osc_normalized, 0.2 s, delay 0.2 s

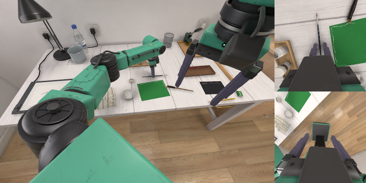R 329 36 338, 0 0 -100, 0 -100 0, 80. L 600 303 23, 12 -13 -98, -72 -70 1, 21. Camera 112 48 553, 46 38 -80, 63 -78 0

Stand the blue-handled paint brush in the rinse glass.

[0.000, 0.000, 0.000, 0.000, 0.000, 0.000, -1.00, -0.001, -0.001, -0.007, 0.000, 0.000, 0.000, 0.48]
